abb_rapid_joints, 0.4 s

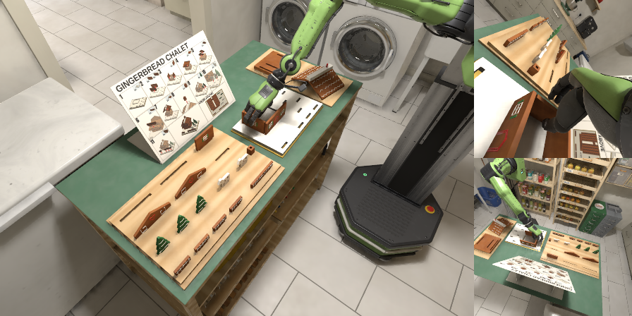R joints -55 118 83 -10 110, 523 -572 75, 8 -29 -95, 99 -4 10, 40, tips 15 19 124, 24 74 125, 7 74 125, -10 41 65. Torso joints 704. Base. Camera 1173 -122 836, -48 -40 -78, -63 78 -1
MoveAbsJ [-54.5,117.8,83.2,-9.9,110.4], vmax, fine, tool0;
g_MoveTo 39.7;
Set_thumb [14.7,19.3,124.3];
Set_index [23.7,73.8,125.5];
Set_middle [6.6,74.3,125.0];
Set_ring [-10.4,40.7,65.4];
Set_torso [704.1];
Set_base [0.0,0.0,0.0];

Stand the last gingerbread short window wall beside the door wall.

MoveAbsJ [-54.3,117.6,83.5,-10.0,110.2], vmax, fine, tool0;
g_MoveTo 40.1;
Set_thumb [14.7,18.8,124.0];
Set_middle [6.6,74.2,124.8];
Set_ring [-10.4,41.0,64.9];
Set_torso [748.5];
